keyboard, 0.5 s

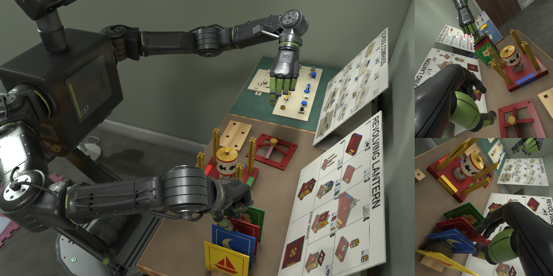R 35 592 426, 27 96 -11, 38 0 92, 14, tips 14 32 124, 23 62 125, 6 61 125, -10 40 66, -21 39 59. L 183 559 825, -7 98 -20, 31 21 93, 22, tips 15 -21 124, 15 -73 125, 7 -43 74, -10 -40 66, -22 -39 59. Base. Camera 1540, -2 65 76, 100 2 0

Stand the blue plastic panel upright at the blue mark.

R> d5 f16 s3 i1 j2
